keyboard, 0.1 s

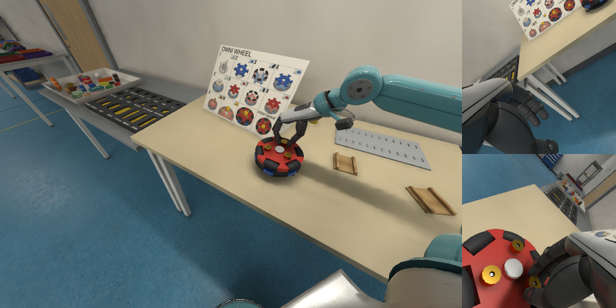R 172 315 382, -3 100 2, -85 -3 53, 13, tips 15 33 124, 24 61 125, 7 61 124. L -427 227 6, 0 100 0, -22 0 -98, 31, tips 15 -24 125, 24 -70 126, 6 -70 125. Base. Head -23 44. Camera 400, 0 70 72, 100 0 0

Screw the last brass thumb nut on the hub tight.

R> r1 e6 x13 L> x1
